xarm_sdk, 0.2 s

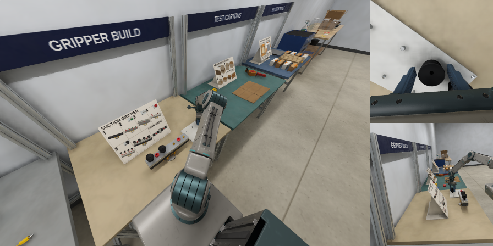R 464 -502 40, 0 0 -100, 65 -76 0, 61. Base. Camera -17 96 826, 51 -46 -73, -67 -74 0
arm.set_servo_cartesian([464.4, -502.0, 39.7, -179.8, 0.0, 40.3])
arm.set_gripper_position(474)
base.move(0.0, 0.0, 0.0)

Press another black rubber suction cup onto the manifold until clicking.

arm.set_servo_cartesian([464.4, -502.2, 39.0, -179.9, 0.0, 40.2])
